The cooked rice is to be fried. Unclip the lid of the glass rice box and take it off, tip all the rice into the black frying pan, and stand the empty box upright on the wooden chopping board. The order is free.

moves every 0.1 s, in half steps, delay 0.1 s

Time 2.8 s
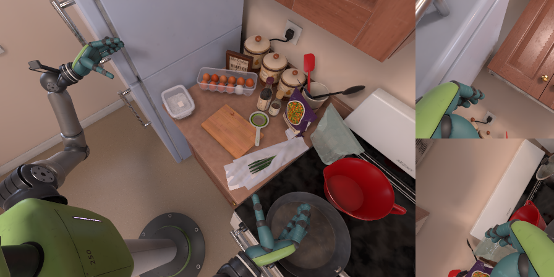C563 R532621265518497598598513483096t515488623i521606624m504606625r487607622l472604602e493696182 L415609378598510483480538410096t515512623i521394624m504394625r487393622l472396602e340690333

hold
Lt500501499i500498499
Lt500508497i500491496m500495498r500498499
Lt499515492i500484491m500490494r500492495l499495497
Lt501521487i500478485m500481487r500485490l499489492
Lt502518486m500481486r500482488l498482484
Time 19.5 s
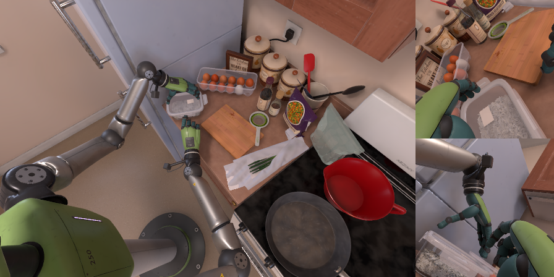C563 R462686361494551586496414551041t515508617i515586618m506544574r490540566l478539560e506673230 L457686392500600500401500489096t515524616i521382616m504382618r488381614l472386595e382683343

R488502516501500502500e485506516 L498498501500526500500
R498500504
hold
hold
R499504511 L502510499
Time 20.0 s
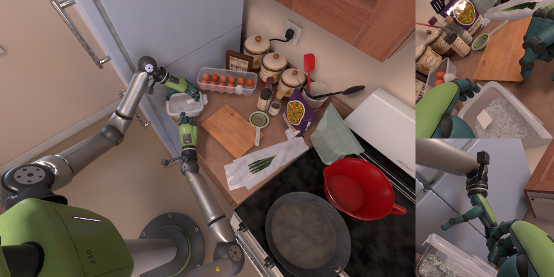C563 R460687364493550586497413550041t515508617i515585618m506544574r490540566l478539560e502674235 L456685392500600500400500507096t515524616i521382616m504382618r488381614l472386595e383680346

R501510523 L503518500
R502514530 L504524502
R501514528 L505522503
R501512528 L504522502
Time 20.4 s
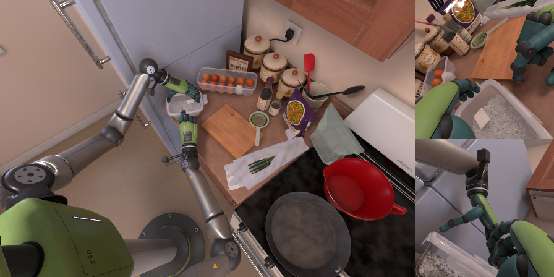C563 R460688368493550586496413550041t515508617i515585618m506544574r490540566l478539560e499675238 L457689392500600500400500507096t515524616i521382616m504382618r488381614l472386595e382681345

R501512526 L503520503
R500508516 L501514502
Lm500498500
L500514500m500497500
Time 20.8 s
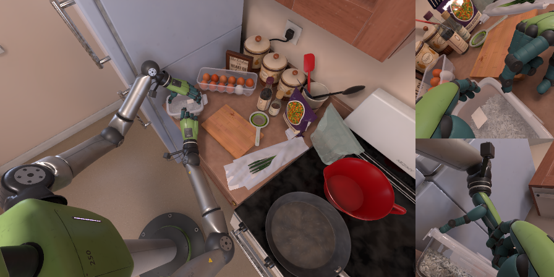C563 R460691373493550586496413550041t515508617i515585618m506544574r490540566l478539560e495677241 L457691393500600501400500507096t516525616i521382616m504384618r488381614l472386595e382682345

Lt499499500
Lm499496500
Lt499498500
Lm499496500
R503502503 Lm499496500
Lm499496499
Lm499496499
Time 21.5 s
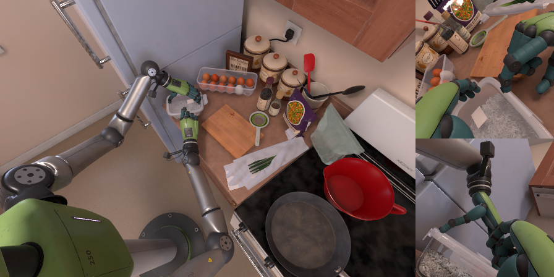C563 R460691373493550586497413550041t515508617i515585618m506544574r490540566l478539560e495677242 L457691393500600501400500507096t515524616i521382616m504383618r488381614l472386595e382682345

Lm499495499
hold
R498500507
R496500517
R494502529e484490527 Lm499495499
R493504541
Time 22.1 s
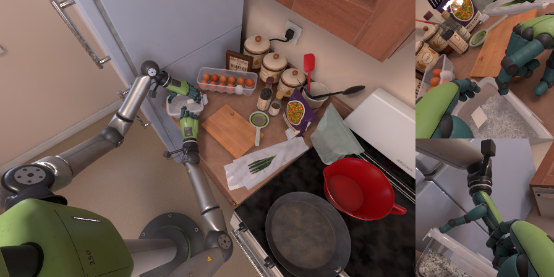C563 R460691375493550586497413550041t515508617i515586618m506544574r490540566l478539560e494676243 L457691393500600501400500507096t515524616i521382616m504382618r488381614l472385595e382682345

R493504543 Lm499494499
R495502536
R498498525 Lt499500501
R501490513
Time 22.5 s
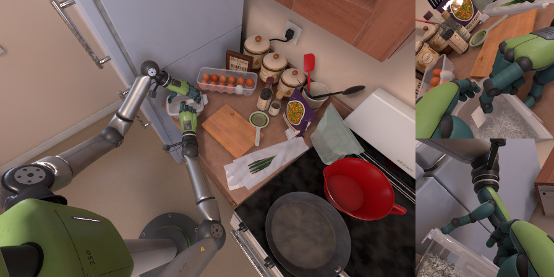C563 R458691383493550586497413550041t515508617i515585618m506544574r490540566l478539560e488674251 L457691393500600501400500507096t515524616i521382616m504382618r488381614l472385595e382682345

R503484503 Lm499494498
R500484500
R502488496
R501486489t499504499 Lt500499500m500493498
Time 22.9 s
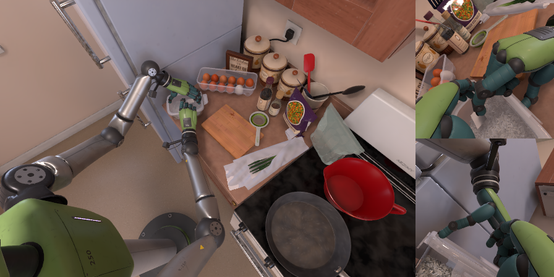C563 R458689385493550586496414550044t515506618i515585618m506544574r490540566l478539560e488673251 L457691393500600501400500507096t514525616i521382616m503382618r488381614l472385594e382682345

R504488483
R504490480t500506499 L502516499
R505496482 Lt502500500m501493498
R504494483t500501500
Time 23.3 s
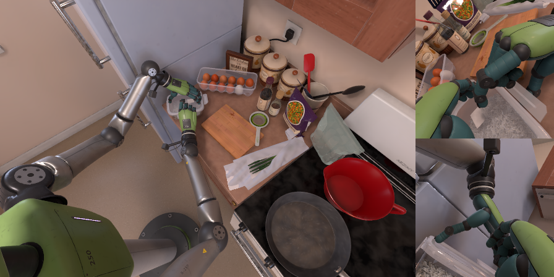C563 R459686381494550587496413549041t515509617i515586618m506544574r490540566l478539560e491674248 L457691393500600501400500506096t513524616i521382616m503382618r488381614l472385594e382682345

R504490478t500499500 Lt503500500
R506490468
R505494469
R502498485t500499500 Lt503500499
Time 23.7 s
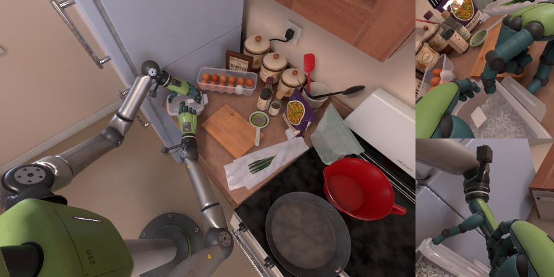C563 R460684376494550586497413550040t515509617i515585618m506544574r490540566l478539560e495674244 L457691393500600501400500507096t514524616i521382616m504382618r488381614l472385594e382681345

Lm501493497
hold
Lt504501500
R512500477e521494482 Lm501493498
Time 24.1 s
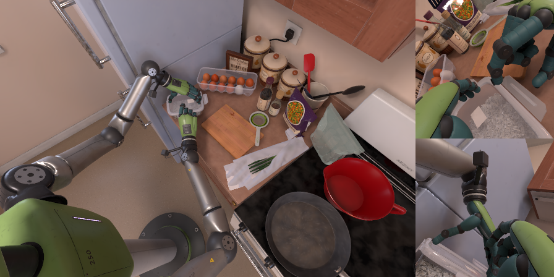C563 R460684374494550586496413550041t515508617i515586618m506544574r490540566l478539560e497674242 L457691393500600501400500507096t514524615i521382616m504382618r488381614l472385594e382682345

R529500435499500498500e549492444
R548502405497500500500e567490415 L503512497497488500500
R557500398494500500500e567484404 L503512497497468500500t504500500
R562500401492502499500e561476402 L503512497497452500500
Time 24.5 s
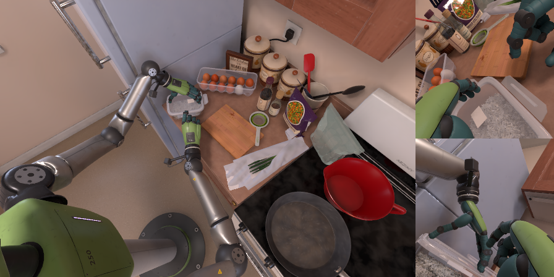C563 R465684361494551586496414551041t515508617i515586618m506544574r490540566l478539560e506672231 L458691393500600501400500503096t514524616i521382616m505382618r488381614l472385594e382682345

R565500404492502499500e555470402 L503512500498448501500t506500500
R555500426494500500500e538474422 L503512500500446500500m498494498
R526500466e517488461 L503512500499446498500t507501500m497495499
R505502493e503498492 L501512502499446498500m497495499
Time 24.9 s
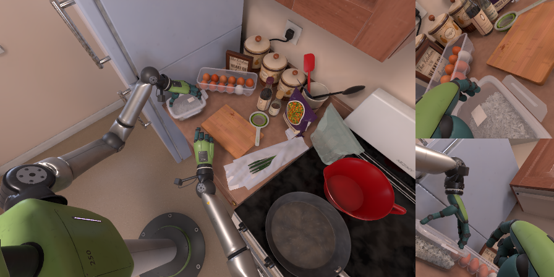C563 R478684341496555583497417555041t515508617i515586618m506544574r490540566l478539560e517667211 L458691393499600501405500468096t513524616i521382616m506380617r488381614l472385594e382687340

L503512500499446498500t507501500m497495499
L504512499497446497500t507501500m497495499
L503512500497446497500
L501512502497446497500t507501500m498495499
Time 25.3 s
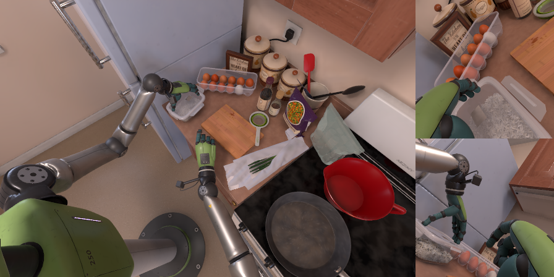C563 R479684340495555583497417555041t515508617i515586618m506544574r490540566l478539560e517666210 L459691393500600499428500431096t514524616i521382616m504381618r488381614l472385594e386690335

L501512502496446495500
L501512502498446494500m499495498
L503512500499446496500
L501512502500446497500m500495498
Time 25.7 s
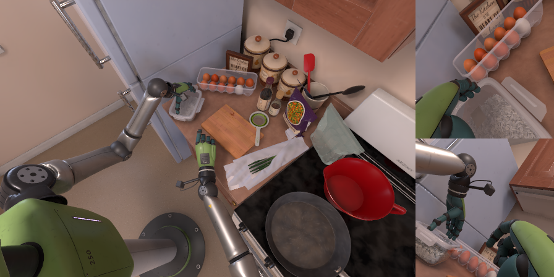C563 R479684340495555583497417555041t515508617i515586618m506544574r490540566l478539560e517666210 L459691394504600498456500410096t516525616i521382616m503381619r488381614l472385594e390691332

L500512500500446497500
L500514500499444496500e520496493
L500514503499444498500t504501499r499500500e518492500
L498514504498458501500m498497499
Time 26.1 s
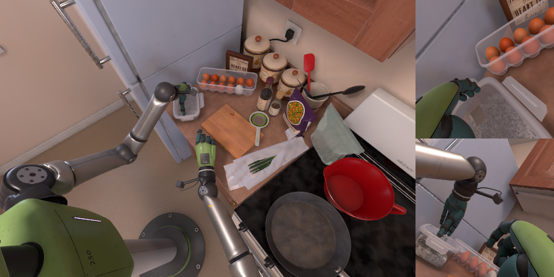C563 R479684340495555583497417555041t515508617i515586618m506544574r490540566l478539560e517666210 L459690394507600500493500400096t517525616i521382616m505380618r488381614l472385594e396691330

L500514500498478501500t503501499
Lm497498499r498501501
Lt503501499
Lm497499500
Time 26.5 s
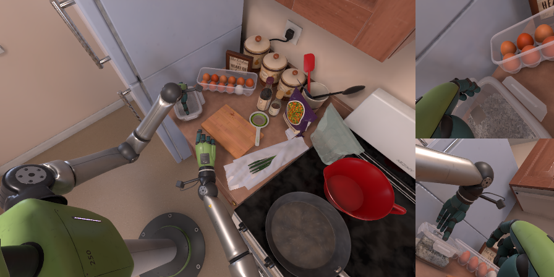C563 R479684340495555583497417555041t515508617i515585618m506544574r490540566l478539560e517666210 L460691394507600501511500401096t516525616i521382616m505380617r488380613l472385594e399689330

R493504525 Lt502501500
R481514567503500500500 Lt503501500m498499500r498502502
R472520599506498500500
R470522606506498500500e436542588 Lt502500500m499500500r498502502
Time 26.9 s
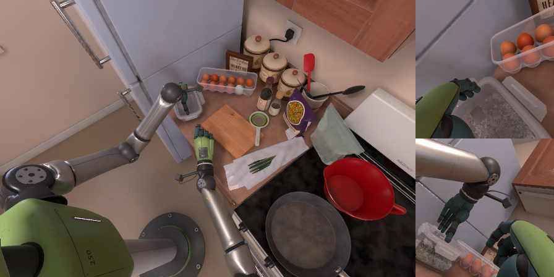C563 R476686350495554584496416554041t515508617i515585618m506544574r490540566l478539560e514669216 L460690394507600501511501401096t516525616i521382616m503380618r488380614l472385594e399689330

R469520604506500500500e430534590 L497514500r497503501
R469520604506500500500e423524591
R472518593506500500500e432508583 Lr497503501
R480512568 Lt501500500m501500500
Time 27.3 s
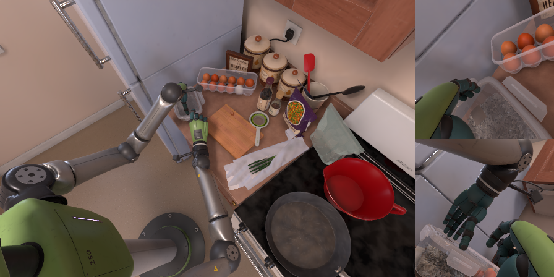C563 R470690372493551586496414551041t515508617i515586618m506544574r490540566l478539560e499677236 L459691394506600501512501401096t516525616i521382616m503380618r488380614l472385594e399689330

R485506547
R489502536 Lm501501500
R494496524e490482525 Lt500499500
R499488511 Lr497504502
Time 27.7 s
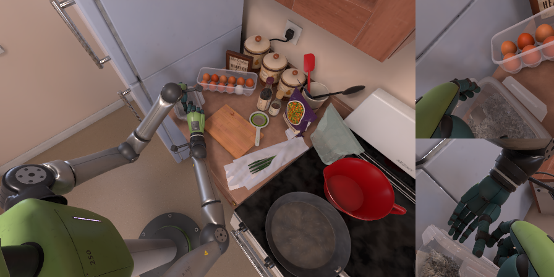C563 R467691382494550586496413550042t515507617i515586618m506544574r490540566l478539560e491673248 L459691394506600501512501401096t517525616i521382616m503381618r487380614l472385594e399689330

R498484504 Lt499500500
R498484501
R500486497t501503500
R502486490t501504500e513494491 Lt498500500r498505503
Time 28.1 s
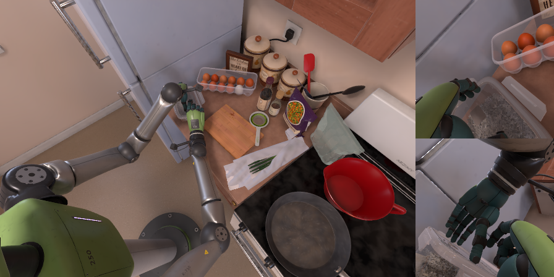C563 R467689382494550586496414550044t514505618i515586618m506544574r490540566l478539560e492673248 L459691394506600501512501401096t516525615i521382616m504381618r487380614l472385594e399689330

R505486485t501505499
R508486482t500506499 Lt499499501
R508486482t500508498 Lr499505502
R505492482t499505499
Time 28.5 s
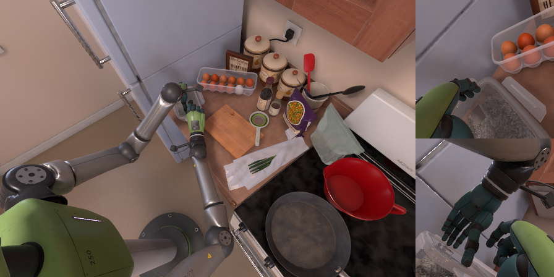C563 R468686379494549587496413549041t516509617i515586618m506544574r490540566l478539560e495673245 L459690394506600502512501401096t515525616i521382616m504381618r487380614l472385594e399689330

R507492478
R512488468t499502499
R511490470
R505500485t500499500 Lt500498500r499505503
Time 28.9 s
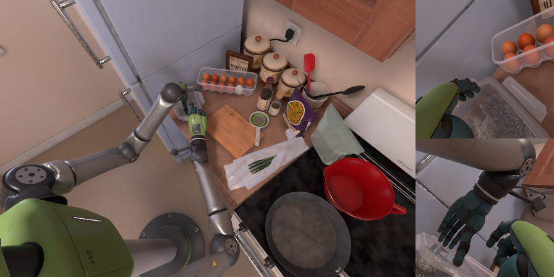C563 R470684373494550587496413549038t515511617i515586618m506544574r490540566l478539560e499673240 L459690394506600501512501401096t515525616i521382616m504381618r487380614l472385594e399689330

Rt500497501
hold
Lt500498501r499506503
Rt500499500 Lt500499501
R503500495 L499514498
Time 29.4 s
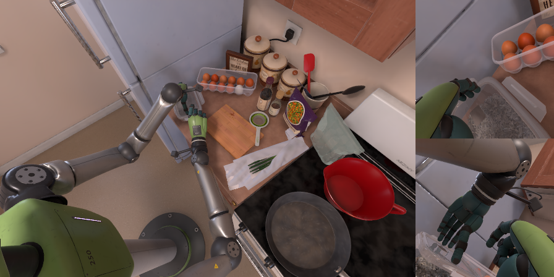C563 R470684372494550587496413550041t515508617i515586618m506544574r490540566l478539560e500673238 L459690394506600501512501401096t515524616i521382616m504381618r487380614l472385594e399689330

R517500456e532492461 L500514494r500507503
R530500416497500500500e556488424 L499514487
R534500396494500500500e561482409 L500514476
R528500396494500500500e556476409 L500514473t500500501i500499499m500499499r500506502l500498498
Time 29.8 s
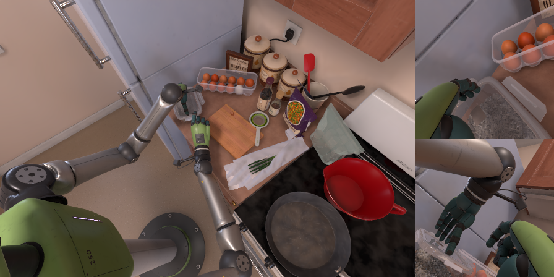C563 R474684360494551586496414551041t515508617i515586618m506544574r490540566l478539560e507672230 L459690393507600501512501401096t515524616i521382616m504381618r487380614l472385594e399690330

R524500394492502499500e552470407 L501506480t500501500
R521500405492502499500e541470416 L501496489t497502499i500497498m500497498r499504500l499496497
R513500441 L499480496t497504497i500496498m500496498r499501499l499496496
R503502479 L500466500502504499500t498505496i500497498r500496497
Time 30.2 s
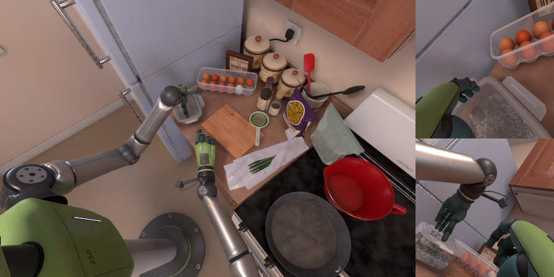C563 R479684338496555583497417555041t515508617i515586618m506544574r490540566l478539560e518666208 L459689389506600501512500401096t513526615i521379615m503379616r487384614l472383592e400690329

L496474511503524500500t501503498r501493497
R500500500498500501500 L490490519504546499500t502502499i500499499m501499499r501494497l500499499
L487498525506558500500t502500500
L488500523507560499500
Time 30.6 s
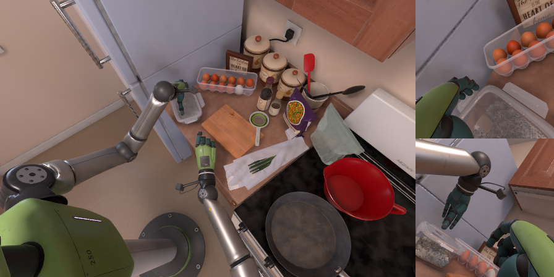C563 R479684337495556583497417556041t515508617i515586618m506544574r490540566l478539560e518666208 L458685392507600501489502401096t514529613i521378613m504377615r488377611l471381590e396690331

L488500523507560499500
L488498523507560499500t500501499i500499499m500499499r500499500l500499499
L488500523504558499500
L488500523504558499500
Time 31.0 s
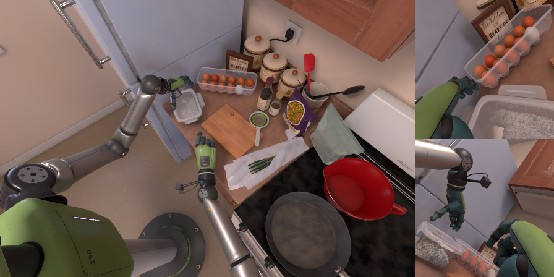C563 R479684337495556583497417556041t515508617i515586618m506544574r490540566l478539560e518665208 L456685397507600503446507416096t515530612i521377613m504376614r488376610l471380589e386690336

L490500525507560499500
L490498525507560499500t500501500r500500499
L488500523506558498500
L488500523504554499500
